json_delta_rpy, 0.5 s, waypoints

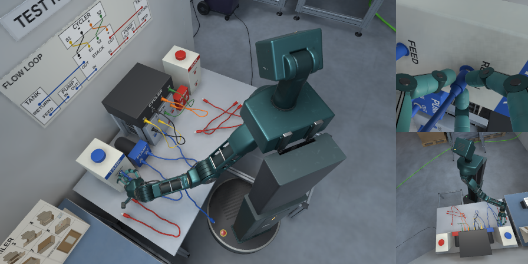R 253 585 972, 87 39 -30, 38 -16 91, 15, tips 0 -18 151, 12 7 148, -14 8 150. Base. Camera -275 332 2055, 49 -13 -86, -36 -93 -6

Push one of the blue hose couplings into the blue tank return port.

{"arm": {"position": {"x": 0.3, "y": -0.3, "z": -0.4}, "rotation": {"roll": -0.1, "pitch": 0.0, "yaw": -0.1}, "grip": 0.16, "thumb": {"thumb_x": 0.0, "thumb_y": -4.0, "thumb_z": 2.0}, "index": {"index_x": 1.8, "index_y": 1.2, "index_z": 4.1}, "middle": {"middle_x": -3.3, "middle_y": 1.9, "middle_z": 2.3}}, "base": {"forward": 0.1, "left": 0.0, "turn_left": 0.0}}
